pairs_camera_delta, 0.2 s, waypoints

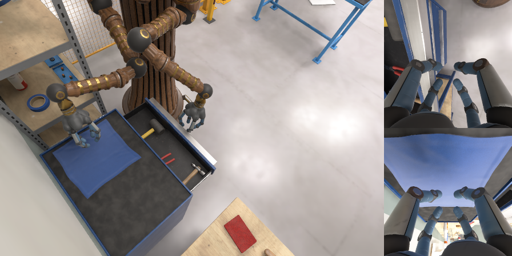R -514 58 1160, 19 73 66, 98 -11 -17, 48, tips 0 -34 179, 33 0 179, 0 34 179, -34 0 179. L -21 -17 1432, -33 64 70, -1 -74 67, 48, tips 0 34 179, 34 0 179, 0 -34 179, -34 0 178. Camera 2147, 10 -49 -87

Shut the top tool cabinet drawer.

R: position x=+0 y=+1 z=+0 rotation rx=+0.0 ry=+0.0 rz=+0.0 grip=+1 thumb thumb_x=+0 thumb_y=+0 thumb_z=+0 index index_x=+1 index_y=+0 index_z=+0 middle middle_x=+0 middle_y=+0 middle_z=+0 ring ring_x=+0 ring_y=+0 ring_z=+0 | L: position x=-70 y=+49 z=-35 rotation rx=+1.5 ry=+2.2 rz=+0.0 grip=+2 index index_x=+2 index_y=-2 index_z=+1 middle middle_x=+4 middle_y=-3 middle_z=+1 ring ring_x=+0 ring_y=+0 ring_z=+0
